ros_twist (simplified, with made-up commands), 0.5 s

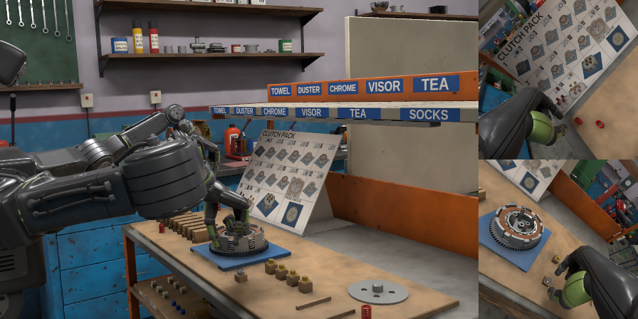R 442 -200 98, 0 0 -100, 100 0 0, 13, tips 15 27 125, 15 67 126, 6 44 74, -10 40 66, -22 39 60. L 686 379 139, 0 0 -100, -97 26 0, 2, tips 15 -35 124, 16 -59 126, 7 -44 74, -10 -40 66, -22 -40 59. Base. Camera -3 -1066 398, 48 87 -14, 87 -49 -5

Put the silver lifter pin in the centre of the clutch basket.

right_twist: {linear: {x: -0.010, y: 0.002, z: 0.005}, angular: {x: 0.00, y: -0.01, z: 0.00}}
right_gripper: {position: 0.014}
right_thumb: {thumb_x: 0.000, thumb_y: 0.000, thumb_z: 0.000}
right_index: {index_x: 0.000, index_y: 0.000, index_z: 0.000}
right_middle: {middle_x: 0.000, middle_y: 0.000, middle_z: 0.000}
right_ring: {ring_x: 0.000, ring_y: 0.000, ring_z: 0.000}
right_little: {little_x: 0.000, little_y: 0.000, little_z: 0.000}
left_twist: {linear: {x: -0.008, y: 0.003, z: 0.007}, angular: {x: 0.00, y: -0.01, z: 0.00}}
left_gripper: {position: 0.002}
left_thumb: {thumb_x: 0.000, thumb_y: 0.000, thumb_z: 0.000}
left_index: {index_x: 0.000, index_y: 0.000, index_z: 0.000}
left_middle: {middle_x: 0.000, middle_y: 0.000, middle_z: 0.000}
left_ring: {ring_x: 0.000, ring_y: 0.000, ring_z: 0.000}
left_little: {little_x: 0.000, little_y: 0.000, little_z: 0.000}
cmd_vel: {linear: {x: 0.053, y: -0.029}, angular: {z: 0.001}}
